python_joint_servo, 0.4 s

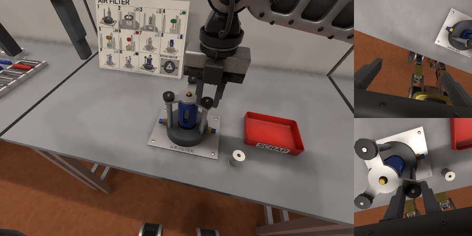R joints 96 23 -82 105 -81 99 -86, 382 -43 179, -1 -1 -100, -18 -98 1, 29. L joints -15 134 43 114 -44 89 -134, 331 229 315, 0 0 -100, 0 -100 0, 110. Torso joints 405. Base. Head 5 50. Camera 117 7 424, 64 6 -77, 9 -100 0
right.servo_j([1.680, 0.406, -1.431, 1.837, -1.420, 1.726, -1.509])
right.gripper.move(0.029)
left.servo_j([-0.270, 2.335, 0.749, 1.983, -0.762, 1.558, -2.337])
left.gripper.move(0.110)
torso.move(0.405)
base.move(0.000, 0.000, 0.000)
head.move(0.086, 0.873)

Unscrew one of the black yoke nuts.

right.servo_j([1.678, 0.406, -1.428, 1.837, -1.421, 1.728, -1.549])
right.gripper.move(0.024)
head.move(0.086, 0.871)
